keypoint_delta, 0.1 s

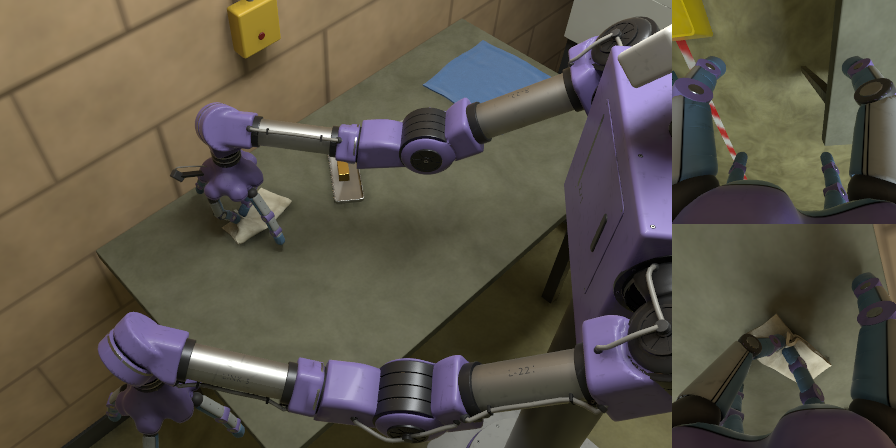R -250 1209 978, 0 100 0, 61 0 79, 1, tips 0 -11 180, 120 0 175, -1 10 179, -120 0 175. L -309 1152 471, 0 100 0, 14 0 99, 195, tips 0 110 179, 110 0 179, 0 -110 179, -110 0 179. Camera 1244, -2 79 62, 100 3 0

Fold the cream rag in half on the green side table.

R508479500503500504497500496t500524484i495500502m501466475r504500502 L500500500
